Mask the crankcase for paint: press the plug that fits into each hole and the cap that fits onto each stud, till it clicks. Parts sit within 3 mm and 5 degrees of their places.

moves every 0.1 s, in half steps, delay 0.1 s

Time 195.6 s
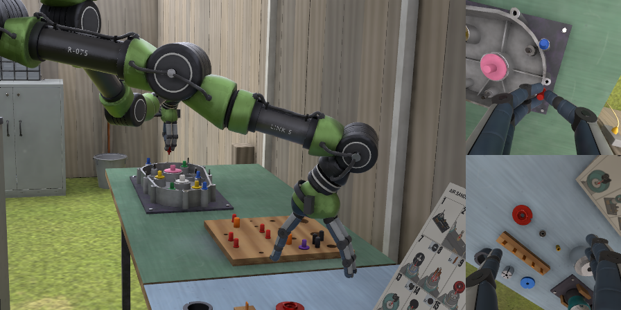C512 R539609536500600499590500457126t500425646i512574647m488574647e475522541 L443612824501600493461507592000t500509645i512492646m488492647e419566732

L496514502
L497512497
L497510497501500499500
L497508497
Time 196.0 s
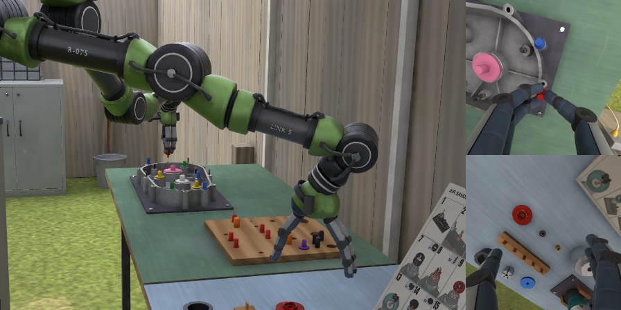C512 R539609536500600499590500457126t500425646i512574647m488574647e475522541 L442615826501600492460508591000t500509645i512492646m488492647e419565733

hold
hold
hold
hold
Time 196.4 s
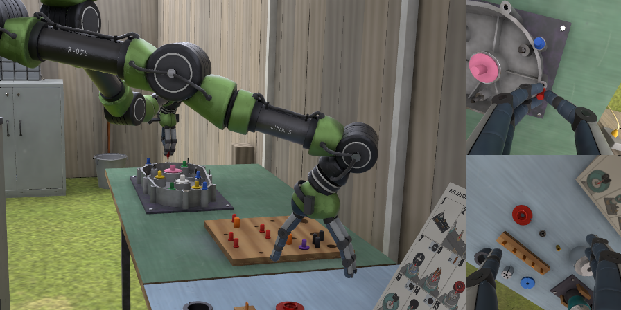C512 R539609536500600499590500457126t500425646i512574647m488574647e475522541 L442616826502600493460507592000t500509645i512492646m488492647e418565732

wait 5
L497496497
hold
hold
hold
L497500497
hold
L494504497
L494504497
L494508497
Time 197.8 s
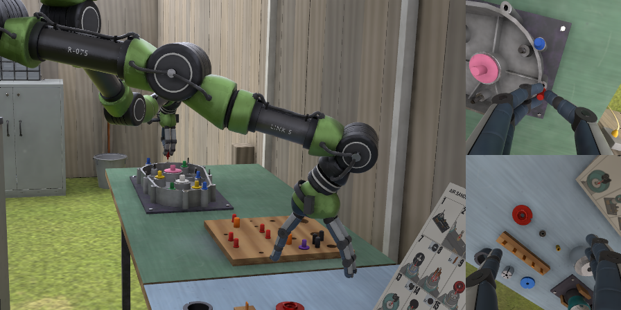C512 R539609536500600499590500457126t500425646i512574647m488574647e475522541 L442616825502600493460507592000t500509645i512492646m488492647e418566732

L497508500
L497510500
L499508499
L499508499
